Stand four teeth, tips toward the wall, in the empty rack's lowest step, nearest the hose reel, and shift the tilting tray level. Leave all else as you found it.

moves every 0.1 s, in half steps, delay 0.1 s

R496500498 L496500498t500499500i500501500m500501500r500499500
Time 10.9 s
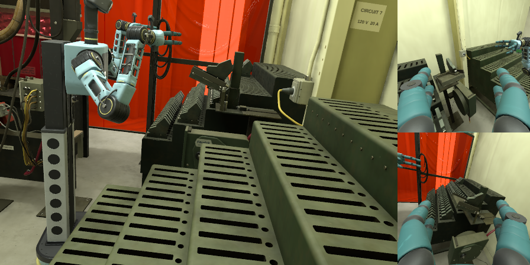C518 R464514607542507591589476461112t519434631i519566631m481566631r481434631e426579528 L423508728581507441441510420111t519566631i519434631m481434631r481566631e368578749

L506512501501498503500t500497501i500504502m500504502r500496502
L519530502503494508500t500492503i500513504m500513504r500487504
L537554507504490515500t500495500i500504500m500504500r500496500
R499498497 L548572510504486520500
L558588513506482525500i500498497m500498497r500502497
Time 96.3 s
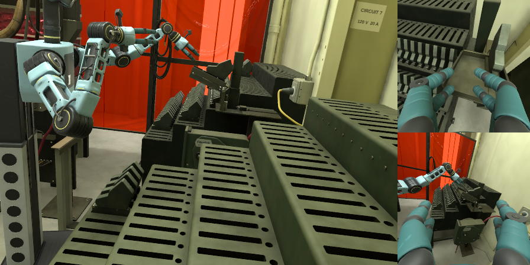C518 R442514557538507592590476464112t519434631i519566631m481566631r481434631e407579477 L497535708577562517521500402035t518526631i519474631m481474631r481526631e394544679

L531542491
L537552489
L535556488
L522556491
L505548494
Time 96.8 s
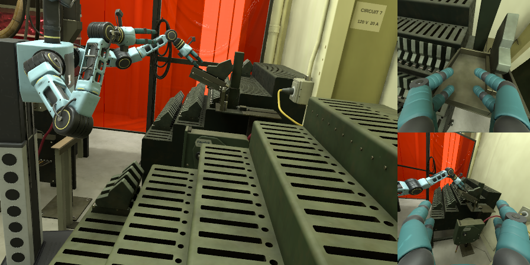C518 R442514557538507592590476464112t519434631i519566631m481566631r481434631e407579477 L504546706577562517521500402035t518526631i519474631m481474631r481526631e397547676

L492542498
L484536501
L481538502
L479552501
L478562505
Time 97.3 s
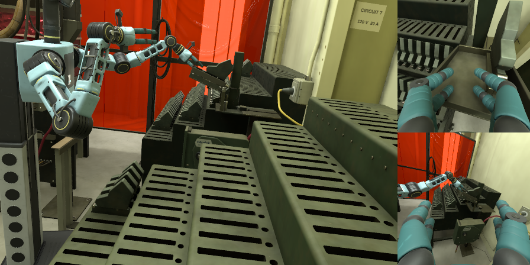C518 R442514556538507592590476464112t519434631i519566631m481566631r481434631e407579477 L504551705579559517520503402035t518526631i519474631m481472632r481526631e395554678

L479564507m500503499
L483556507
L487550505m500503499
L489548504
L492548503
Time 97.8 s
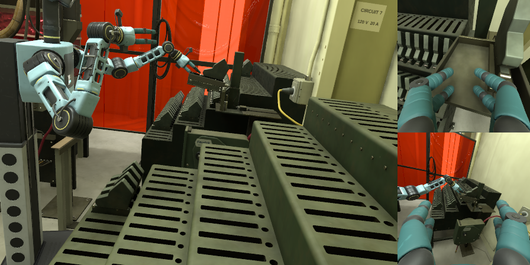C518 R442514557538507592590476464112t519434631i519566631m481566631r481434631e407579477 L501560706578560517520502402035t518526631i519474631m481474630r481526631e391561680

L494550504m500501501
L494548504
L494544504m500502501r500501501
L496534505
hold
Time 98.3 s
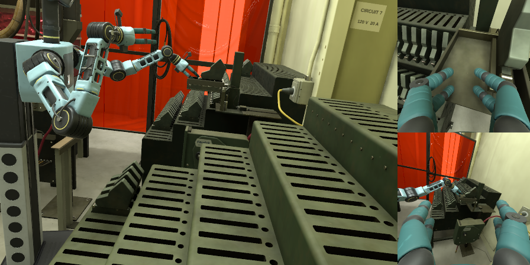C518 R442514557538507592590476464112t519434631i519566631m481566631r481434631e408579477 L500565706578560517521501402035t518526631i519474631m481474631r481525631e390564681

Lr500502501
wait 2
L498510504
L496492503r500503501
L487464498
L472438493e496476513
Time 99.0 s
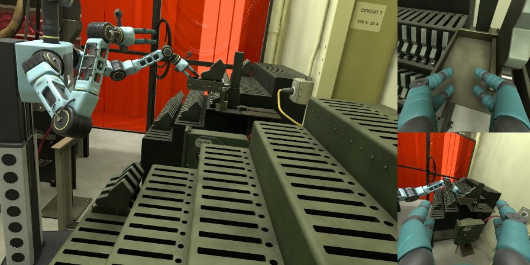C518 R442514557538507592590476464112t519434631i519566631m481566631r481434631e408579477 L500564706577562517521500402035t518526631i519474631m481475631r481527631e390563681

L440426486m500499500r500501500
L410434479r500499500
L391450476
L391462478
L405472481
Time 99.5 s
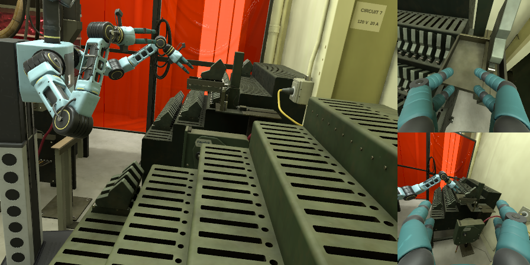C518 R442514557538507592590476464112t519434631i519566631m481566631r481434631e407579477 L485552703577561517521501402035t518526631i519474631m481474631r481527632e380565688

L421478484
L442482487
L459488489
L477494493
hold
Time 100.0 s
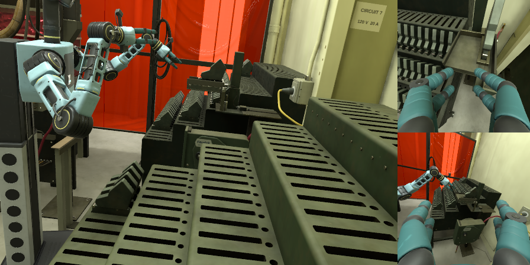C518 R442514557538507592590476465112t519434631i519566631m481566631r481434631e407579477 L471548700577561517521501402035t518526631i519474631m481474631r481526632e373567692

hold
hold
hold
L496498498
hold
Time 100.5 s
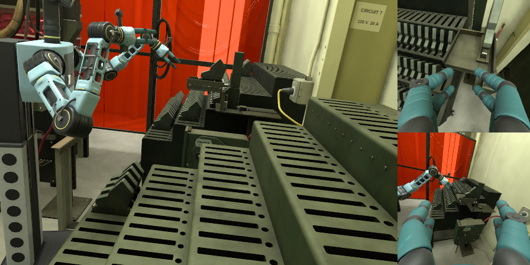C518 R442514557538507592590476464112t519434631i519566631m481566631r481434631e407579477 L471548699577562517521500402035t518526631i519474631m481474631r481526632e373567692

hold
hold
hold
hold
hold
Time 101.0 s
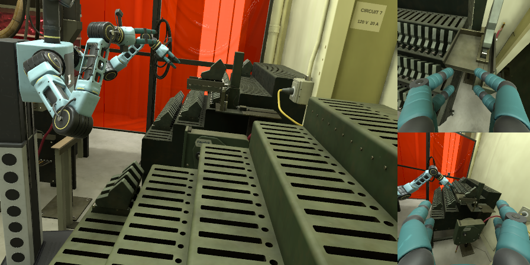C518 R442514557538507592590476464112t519434631i519566631m481566631r481434631e407579477 L471548699577562517521500402035t518526631i519474631m481474631r481526632e373567692

done
